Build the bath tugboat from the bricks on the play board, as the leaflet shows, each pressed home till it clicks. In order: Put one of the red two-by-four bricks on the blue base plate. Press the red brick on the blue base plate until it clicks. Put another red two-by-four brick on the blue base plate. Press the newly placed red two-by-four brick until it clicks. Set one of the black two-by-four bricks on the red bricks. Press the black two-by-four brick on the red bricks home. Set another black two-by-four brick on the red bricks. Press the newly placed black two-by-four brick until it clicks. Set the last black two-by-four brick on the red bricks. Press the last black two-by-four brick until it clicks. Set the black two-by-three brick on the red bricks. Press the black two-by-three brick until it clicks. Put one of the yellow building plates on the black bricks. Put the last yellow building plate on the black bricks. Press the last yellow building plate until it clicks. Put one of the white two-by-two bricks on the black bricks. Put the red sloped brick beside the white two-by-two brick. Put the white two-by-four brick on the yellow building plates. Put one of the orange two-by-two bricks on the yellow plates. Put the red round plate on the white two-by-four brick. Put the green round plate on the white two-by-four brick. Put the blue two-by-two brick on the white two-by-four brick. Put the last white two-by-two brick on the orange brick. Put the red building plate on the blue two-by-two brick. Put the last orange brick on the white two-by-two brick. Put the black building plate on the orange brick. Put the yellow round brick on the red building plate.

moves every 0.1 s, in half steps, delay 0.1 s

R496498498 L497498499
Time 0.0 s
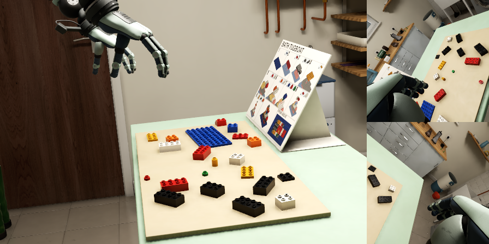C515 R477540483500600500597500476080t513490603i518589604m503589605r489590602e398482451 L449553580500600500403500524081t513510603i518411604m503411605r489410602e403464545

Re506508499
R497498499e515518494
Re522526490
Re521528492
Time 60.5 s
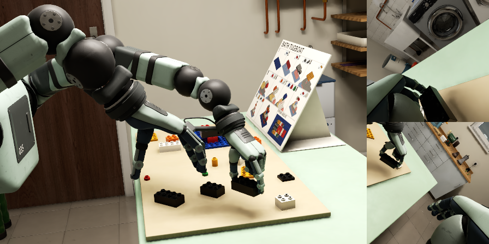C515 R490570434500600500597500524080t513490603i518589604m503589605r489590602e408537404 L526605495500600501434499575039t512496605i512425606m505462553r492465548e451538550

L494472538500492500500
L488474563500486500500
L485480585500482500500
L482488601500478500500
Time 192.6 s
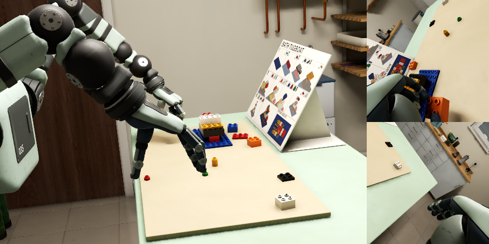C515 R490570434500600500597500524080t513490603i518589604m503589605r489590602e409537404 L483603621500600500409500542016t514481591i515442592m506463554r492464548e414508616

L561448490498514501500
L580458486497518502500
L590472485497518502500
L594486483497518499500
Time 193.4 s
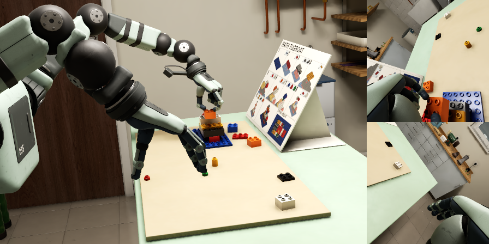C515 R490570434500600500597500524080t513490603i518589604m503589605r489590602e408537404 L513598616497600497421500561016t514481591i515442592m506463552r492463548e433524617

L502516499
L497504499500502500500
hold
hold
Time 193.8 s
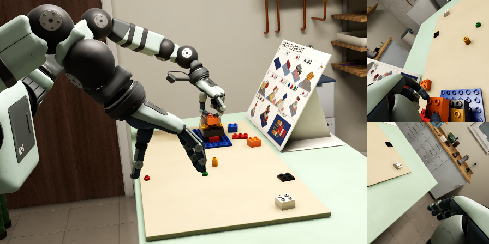C515 R490570434500600500597500524080t513490603i518589604m503589605r489590602e408537404 L514600616497600496421500562016t514481591i515442592m506463552r492463548e434525617

L495502507500498500500
L494506513500496500500
L495506512
hold
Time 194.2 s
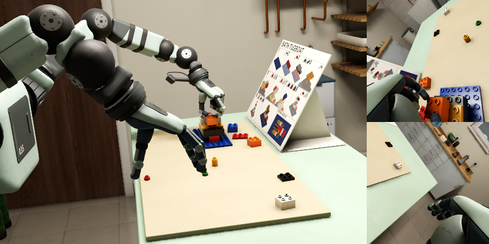C515 R490570434500600500597500524080t513490603i518589604m503589605r489590602e408537404 L513601618497600496420500560016t514481591i515442592m506463552r492463548e434526618

L498502501
L497502499
L497502499
hold
L498502501
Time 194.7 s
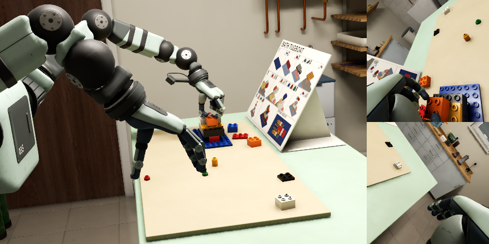C515 R490570434500600500597500524080t513490603i518589604m503589605r489590602e408537404 L513602618497600496420500561016t514481591i514442592m506463552r492463548e434526618

hold
L498502501500498500500
L498502504
L498502504500498500500
hold
L498504504
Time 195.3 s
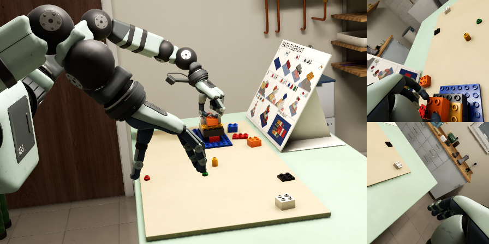C515 R490570434500600500597500524080t513490603i518589604m503589605r489590602e409537404 L513602618498600496420500560016t514481591i515442592m506463552r492463548e434526618

L497512502
L497518502
L497526502
L497530502
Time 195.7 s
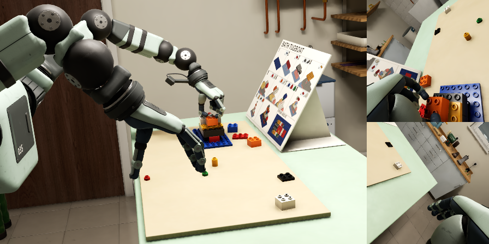C515 R489570434500600500597500524080t513490603i518589604m503589605r489590602e409537404 L513602618499600497420501560016t514481591i514442592m506463552r492463548e434526618

L496530505
hold
hold
hold
L497514502
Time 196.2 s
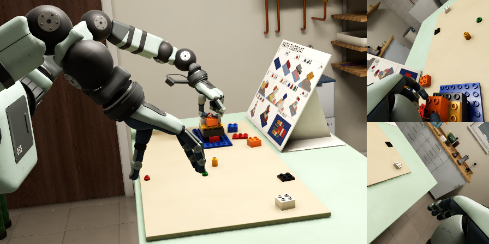C515 R489570434500600500597500524080t513490603i518589604m503589605r489590602e409537404 L513602618499600497420501560017t514481590i515441591m506463552r492463548e435527618

L498500501
L498500501
L496500500
hold
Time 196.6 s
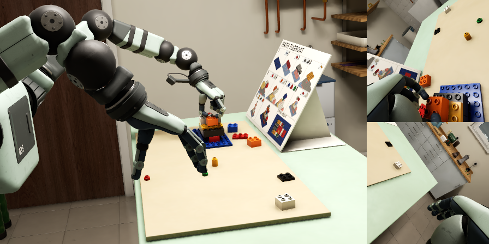C515 R490570434500600500597500524080t513490603i518589604m503589605r489590602e409537404 L513602618497600496420500560016t514481591i514442592m506463552r492463548e434526618

L495502499
L496502498
L499502498
L501502502
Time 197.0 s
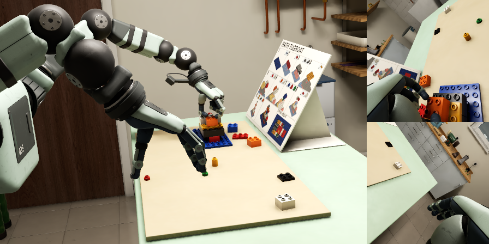C515 R490570434500600500597500524080t513490603i518589604m503589605r489590602e409537404 L513602618498600496420500559016t514481591i514442592m506463552r492463548e434526618

L502502503
L499502505
L496500505
L493500504
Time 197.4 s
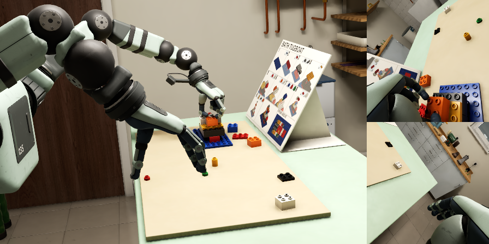C515 R490570434500600500597500524080t513490603i518589604m503589605r489590602e409537404 L513602618497600496420500560016t514481591i515442592m506463552r492463548e434526618

hold
L496502500
L499504498
L499510498
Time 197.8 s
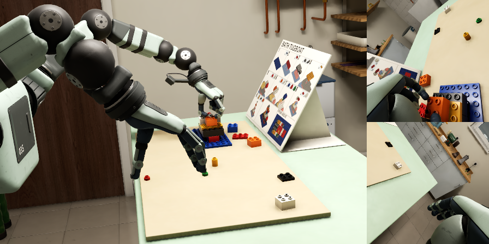C515 R490570434500600500597500524080t513490603i518589604m503589605r489590602e409537404 L513602619498600496420500559016t514481591i514442592m506463552r492463548e434526618

L499516498
L497522499
L497524499
L497524499
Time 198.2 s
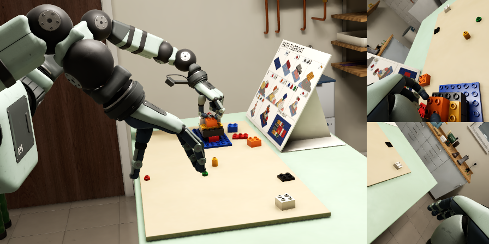C515 R489570434500600500597500524080t513490603i518589604m503589605r489590602e409537404 L513603619498600497420501559016t514481591i514442591m506463552r492463548e434526618

hold
hold
L497512499t500491497i501509497
L497502499t500497499i500503499
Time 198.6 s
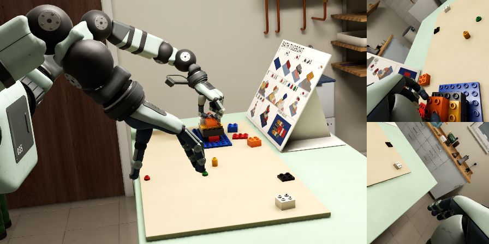C515 R489570434500600500597500524080t513490603i518589604m503589605r489590602e409537404 L513603619498600497420501559016t514481591i514442591m506463552r492463548e435527618

L497492499t500501500i500499500
L496480498
L491468489t500502500i500499500
L481468474501504497500t500504500i500496500m500501503r500501503
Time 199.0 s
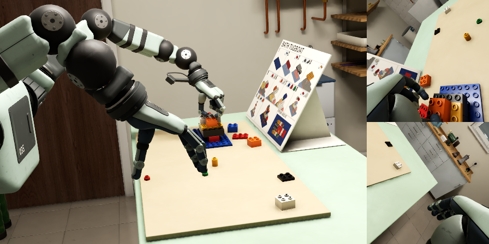C515 R490570434499600500597500524080t513490603i518589604m503589605r489590602e409537404 L513601618497600496420500559017t514482591i514441591m506463552r492463548e434525618

L466482450501510497500t500503500i500495500m500500505r500502505
L453498428500514500500m500500506r500502506
L445510416500518500500i499498500m500500505
L441516414502520499500m500500505r500501503
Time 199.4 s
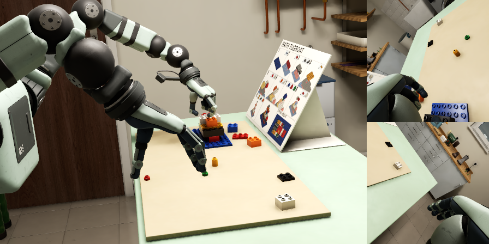C515 R490570434500600500597500524080t513490603i518589604m503589605r489590602e408537404 L505598606498600497424500566023t514485591i514437591m506463558r492466553e430517613

L441518414502520499500
L440516412502518499500
L439516411502518499500
L438516409500520500500e493478467
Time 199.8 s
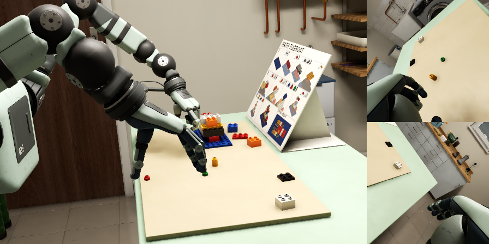C515 R490570434500600500597500524080t513490603i518589604m503589605r489590602e409537404 L492602587499600499435500576023t514485591i513437591m506463562r492466555e427509605

L438518409500520500500
L439520411499520498500
L439520415501520497500
L440520417502518499500
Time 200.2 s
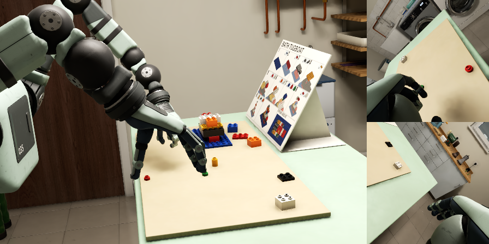C515 R490570434500600500597500524080t513490603i518589604m503589605r489590602e409537404 L478607565500600500448500585023t514485591i513437591m506463562r492466555e426504594

L446524423500516500500
L457528437500514500500
L472532459500510500500
L485530478
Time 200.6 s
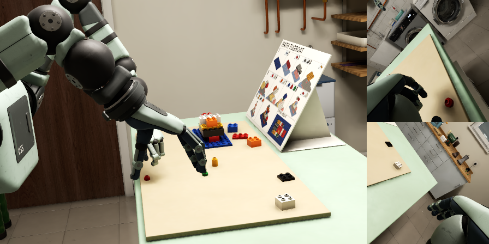C515 R490570434500600500597500524080t513490603i518589604m503589605r489590602e409537404 L470612552500600501457499590023t514485591i513437591m506463562r492466555e428504587

L493520492
hold
hold
hold
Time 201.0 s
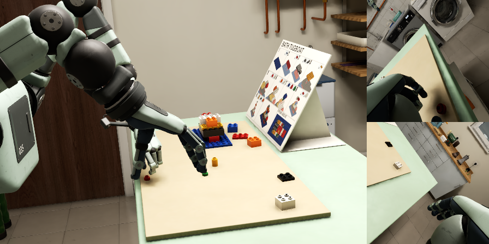C515 R490570434500600500597500524080t513490603i518589604m503589605r489590602e409537404 L469616550500600500457500590023t514485591i513437591m506463562r492466555e431506586

L497508502t500497500i500503500
L494516501t500495500i500505500
L494518501
L497514502t500496500i500505500
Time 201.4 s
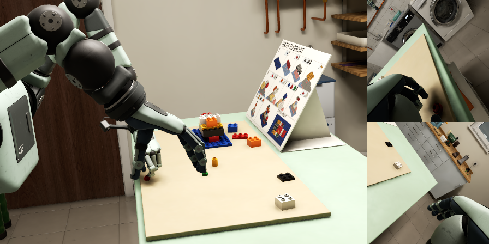C515 R490570434500600500597500524080t513490603i518589604m503589605r489590602e409537404 L468618550500600500457500590017t514482591i514441591m506463562r492466555e433508586

L497508502i500505500
hold
L498500501t500498500i500502500
Lt501497500
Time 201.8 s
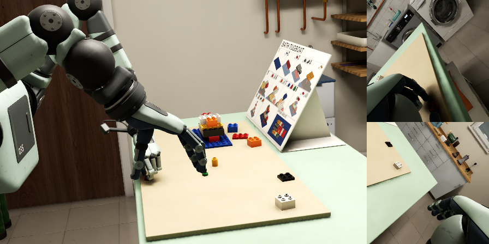C515 R490570434500600500597500524080t513490603i518589604m503589605r489590602e409537404 L468619550500600500457500590012t514479591i514445591m506463562r492466555e434509586

Lt500501500i500501500
Lt500501500
Lt500497500i500504500
Li501505500
Lt501495500
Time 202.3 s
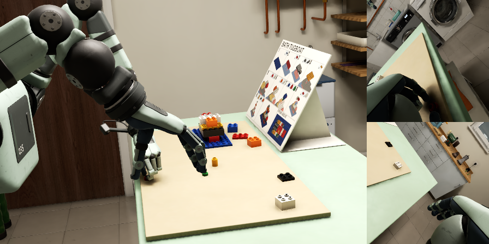C515 R490570434500600500597500524080t513490603i518589604m503589605r489590602e409537404 L468619550500600500457500590011t514478591i515446591m506463562r492466555e434509586

Li500505500
Lt500497499i500505500
Li501505500
Lt500497500i501505500
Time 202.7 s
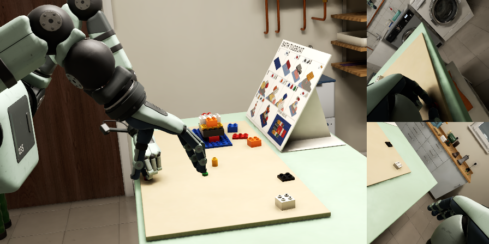C515 R490570434500600500597500524080t513490603i518589604m503589605r489590602e409537404 L468619550500600500457500590002t515473590i515453592m506463562r492466555e434509586

Lt500501500i500501500
Lt500498499i500502498m500500499
Lt500497498i500503497m500500497r500500498
Lt501495498i501505498
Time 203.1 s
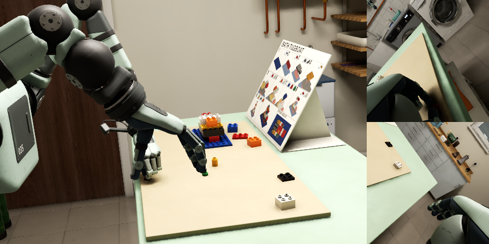C515 R490570434500600500597500524080t513490603i518589604m503589605r489590602e409537404 L468619550500600500457500590001t515472590i516454591m506463561r492466555e434509586

Lm500500497r500500497
Lm500500497
Lt501495498i501505497r500500498
L497498502t501494498i501506497m500500497r500500498
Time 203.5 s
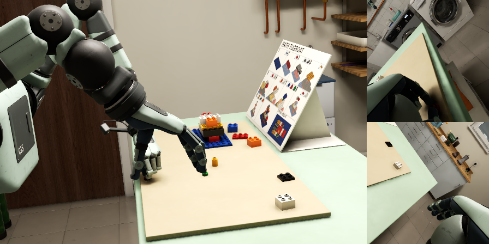C515 R490570434500600500597500524080t513490603i518589604m503589605r489590602e409537404 L468619550500600500457500590001t515472590i516455592m506463557r492466552e434509586

L497490502
L499478503t500494498m500500498r500500498
L498466501t500496498i500503498m500500498r500499498
L497462499t500497498m499500500r500499499
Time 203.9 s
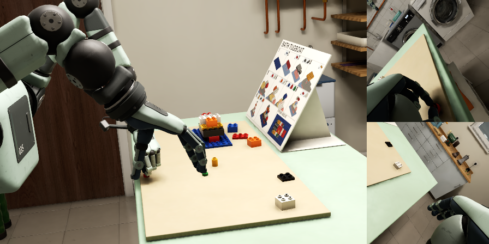C515 R490570434500600500597500524080t513490603i518589604m503589605r489590602e409537404 L468616550500600500457500590001t515472591i516455592m506463555r492466550e432507586

L498474501m500500501
Lm500500502r500499501
hold
L498500501
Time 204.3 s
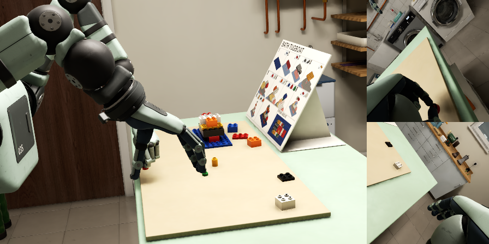C515 R490570434500600500597500524080t513490603i518589604m503589605r489590602e409537404 L468612550500600500457500590001t515472590i516455592m506463555r492465549e428504586

L499496503
L501484509
L508472521499496498500
L520470542499490498500
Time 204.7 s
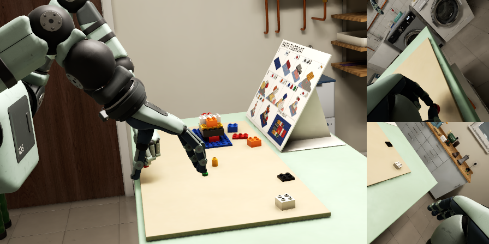C515 R490570434500600500597500524080t513490603i518589604m503589605r489590602e409537404 L468610551500600500457500590001t515473590i516455592m506463556r492465550e427503586

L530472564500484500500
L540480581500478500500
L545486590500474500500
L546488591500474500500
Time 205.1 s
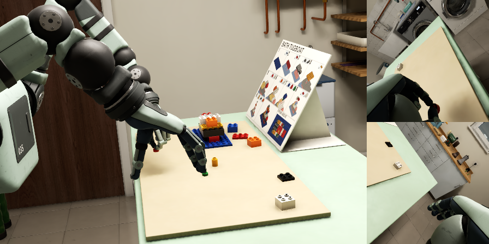C515 R490570434500600500597500524080t513490603i518589604m503589605r489590602e409537404 L476605565501600500445500584001t515472590i516455592m506463556r492465550e423502593

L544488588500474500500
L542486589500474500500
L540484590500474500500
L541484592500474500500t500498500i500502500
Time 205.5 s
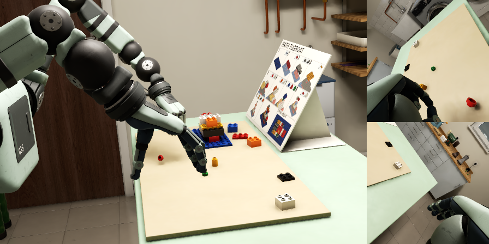C515 R490570434500600500597500524080t513490603i518589604m503589605r489590602e409537404 L486602584500600500430500571000t515470589i516457590m506463556r492465550e422504601

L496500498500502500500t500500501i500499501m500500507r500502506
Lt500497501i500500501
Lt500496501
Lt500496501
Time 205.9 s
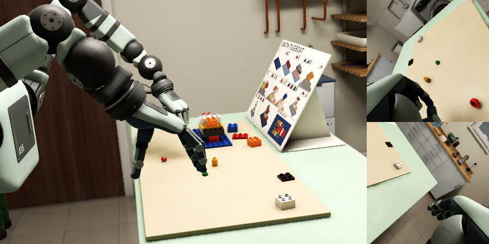C515 R490570434500600500597500524080t513490603i518589604m503589605r489590602e409537404 L486601586500600500429500570000t515468590i516457592m506463562r492467555e421505603

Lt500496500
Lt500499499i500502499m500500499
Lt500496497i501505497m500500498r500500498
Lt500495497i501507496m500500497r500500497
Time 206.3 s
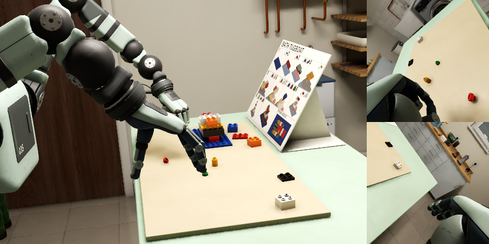C515 R490570434500600500597500524080t513490603i518589604m503589605r489590602e409537404 L486602586500600500429500570000t515466591i516457592m506463562r492467556e421505603

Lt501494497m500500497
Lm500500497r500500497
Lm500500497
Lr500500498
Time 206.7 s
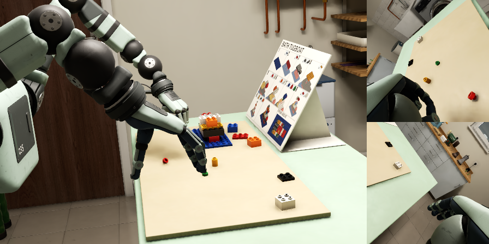C515 R490570434500600500597500524080t513490603i518589604m503589605r489590602e409537404 L486602586500600500429500570000t514466590i516458592m506463559r492467552e421505602

L494502497500498500500t501496498i501504497
L487506489500496500500t500504500i499494499m500500501r500500501
L480518482500494500500t499514501i498483500m500501504r500500504
L473534474500490500500t499518501i498482500
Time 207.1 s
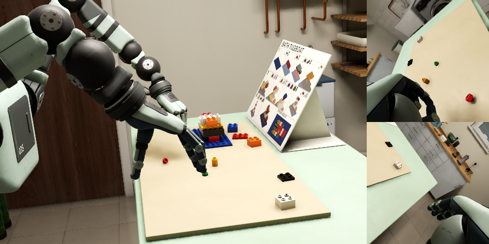C515 R490570434500600500597500524080t513490603i518589604m503589605r489590602e409537404 L485603585500600500427500569000t515468590i516455591m506463558r492467551e421504602

L472544472500488500500i498485501r500500503
L476546475500488500500t500508500i499492500m499500502
L482540480500490500500t500503499
L486530487500494500500
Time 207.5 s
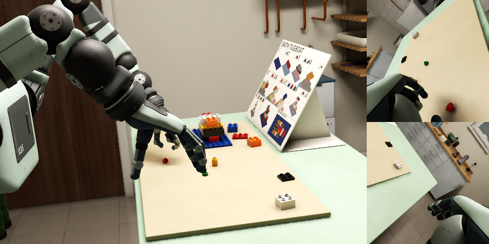C515 R490570434500600500597500524080t513490603i518589604m503589605r489590602e409537404 L480612579500600500422500562021t514484591i514437592m505464562r492467555e425505599

L492518493
hold
hold
hold
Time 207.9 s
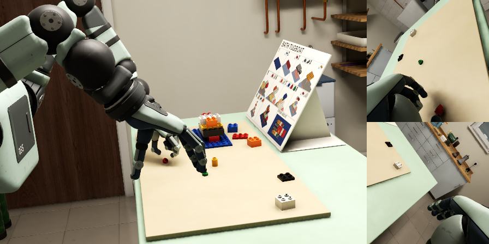C515 R490570434500600500597500524080t513490603i518589604m503589605r489590602e409537404 L479616577500600500421500561022t514485590i514436592m505464562r492467555e427507599

L498486501
L498472501
L497464502
L497466502
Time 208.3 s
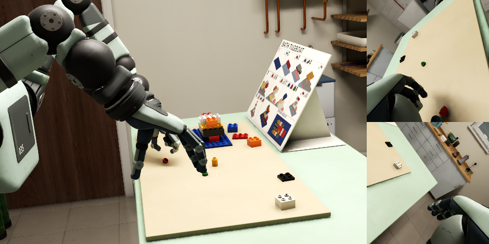C515 R490570434500600500597500524080t513490603i518589604m503589605r489590602e409537404 L479611577500600500421500561022t514485590i514436592m505464562r492467555e424504598

L497478502
hold
hold
hold
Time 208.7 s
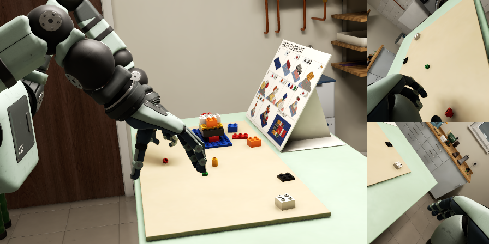C515 R490570434500600500597500524080t513490603i518589604m503589605r489590602e409537404 L478608577500600500421500561022t514485590i514436592m505464562r492467555e422503597

L498498501
Lt500502503i499497504
Lt500508510i498490511
Lt501517513i499481512
Lt500522510i500479507
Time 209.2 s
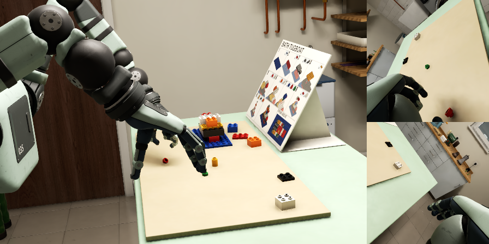C515 R490570434500600500597500524080t513490603i518589604m503589605r489590602e409537404 L479608577500600500421500561030t514489597i512429600m505464562r492467555e421503597

Lt500517504i501487502
Lt499509500i501495500
Lt499504499i501499500
hold
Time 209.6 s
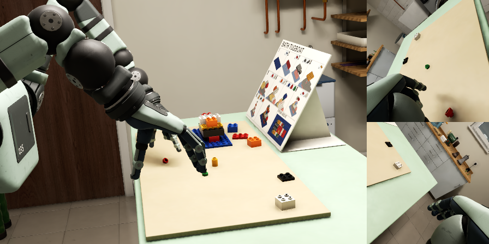C515 R490570434500600500597500524080t513490603i518589604m503589605r489590602e409537404 L479608577500600500421500561060t513510603i513411604m505464562r492467555e421503597

L498500501501502497500t499495501i500502501
L495498503501512490500t500491501i500505501
L491498505503524485500t500489501i500508501
L491498505502532480500t500489500i500510501
L490500503502534480500t500489500i500510500
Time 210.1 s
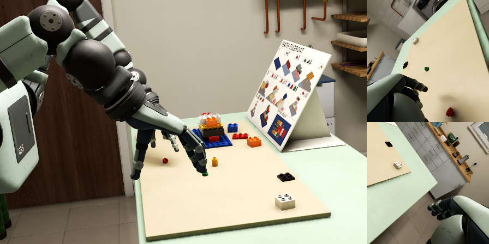C515 R490570434500600500597500524080t513490603i518589604m503589605r489590602e409537404 L478608578508600501429505570047t513500605i513418605m505464562r492467555e421504601

L489500504502532480500t500489500i500511500
L489500504502532480500t500489500i500511500
L490500506502532480500t500489500i500511500
L490500506502532480500i500510500
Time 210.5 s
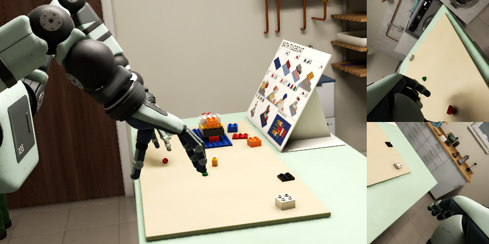C515 R490570434500600500597500524080t513490603i518589604m503589605r489590602e409537404 L477608578523597499450512585027t513487605i513432605m505464562r492467555e420506608

L492500507504532479500t500499500i500504500
L492502507504532479500t500502500
L491504505502532480500t500499500i500502500
L491502505502534480500t500497499i500503499
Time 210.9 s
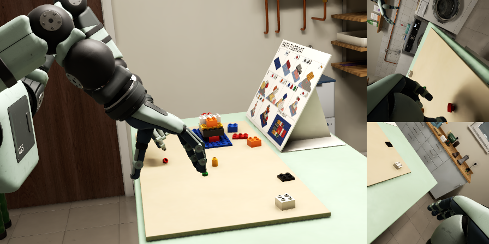C515 R490570434500600500597500524080t513490603i518589604m503589605r489590602e409537404 L476608579535593496471515594020t513484605i513438605m505464562r492467555e419509612

L491502505502534480500t500492499i500508499m501500499r500499499
L490502506503532482500t500499500i499500500m501500500r500499500
L491504505503530482500t500497500i500502500
L493504504504532479500t500502500i500498500r500500501
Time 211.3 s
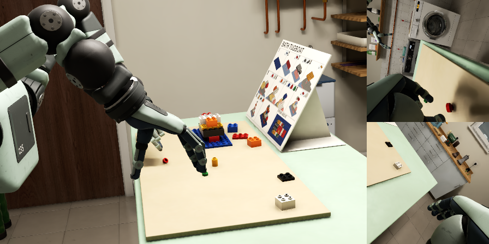C515 R490570434500600500597500524080t513490603i518589604m503589605r489590602e409537404 L474608580546588487497516599013t513479604i513442605m505464562r492466555e420512616

L493504504504532479500i500499500
L492506507502532480500
L494506506502532480500
L493506504502532480500
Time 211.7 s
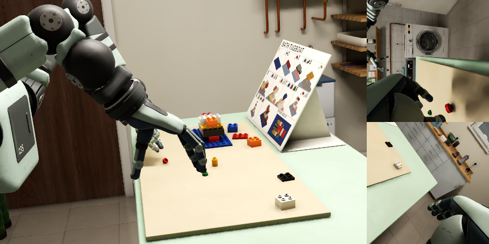C515 R490570434500600500597500524080t513490603i518589604m503589605r489590602e409537404 L474609580555580477523511597016t513480604i513441605m506464562r492466555e422515619

L495506503502532480500
L496506505503532482500
L498508504504528484500
L497512502502520487500
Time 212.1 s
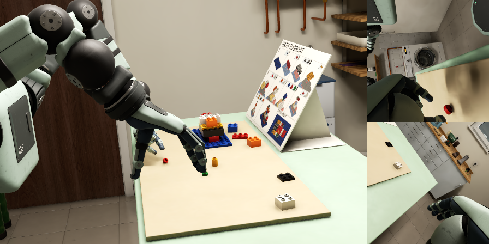C515 R490570434500600500597500524080t513490603i518589604m503589605r489590602e409537404 L473611581559573465547504588016t513481604i513440605m506464562r492466555e425518620

L498508501500512493500
L498502501
hold
hold
